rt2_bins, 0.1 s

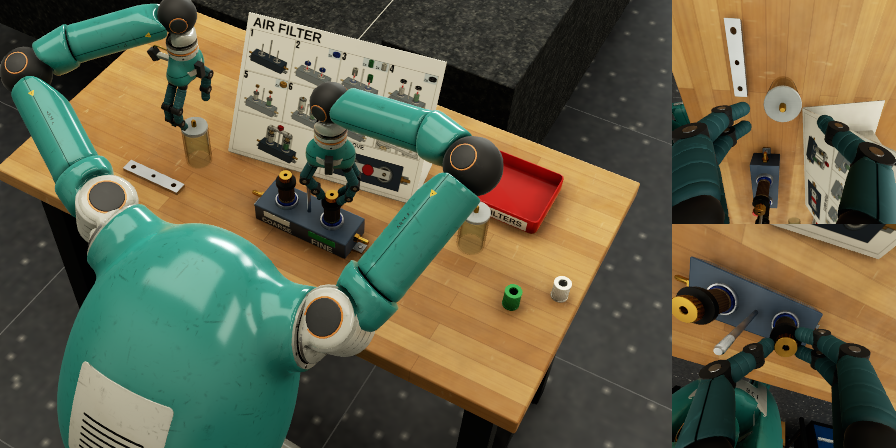R 396 -42 965, 0 0 -100, 43 -90 0, 21, tips 0 -19 145, 12 20 146, -12 19 146. L 437 307 988, 0 -1 -100, 100 0 0, 74, tips 0 46 145, 12 -45 146, -12 -45 146. Base. Camera -653 -660 2337, 55 32 -77, 50 -86 0

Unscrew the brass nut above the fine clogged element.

0 128 128 127 128 128 144 225 128 129 128 128 127 128 128 128 128 128 128 128 128 128 128 104 128 128 128 128 128 128 128 128 128 128 128 128
